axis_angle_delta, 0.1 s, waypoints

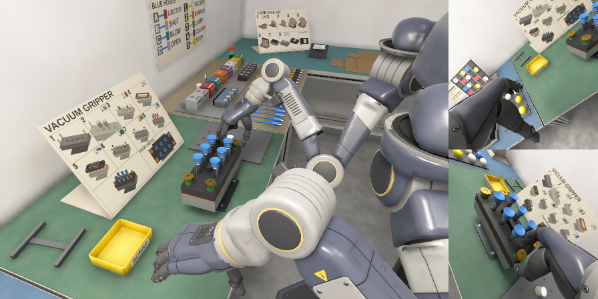R 465 -110 931, 0 0 -100, 83 56 0, 36, tips 15 21 124, 24 73 126, 6 72 126, -10 40 61, -22 39 55. L 335 357 999, 0 0 -100, -100 0 0, 96, tips 15 12 123, 21 -106 124, 4 -106 125, -13 -107 122, -28 -104 102. Base. Camera 210 572 1411, 32 -75 -57, -92 -40 0

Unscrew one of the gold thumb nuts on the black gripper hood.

right position: 0.0 0.1 0.0; rotation: 0.00 0.00 -1.00 16.5; gripper: 3.7; thumb: 0.0 -0.1 0.0; index: 0.0 0.0 0.0; middle: 0.0 0.0 0.0; ring: 0.0 0.0 0.1; little: 0.0 0.0 0.2
left position: 0.0 0.0 0.0; rotation: 0.63 -0.78 0.02 0.1
base: 0.1 0.1 0.0
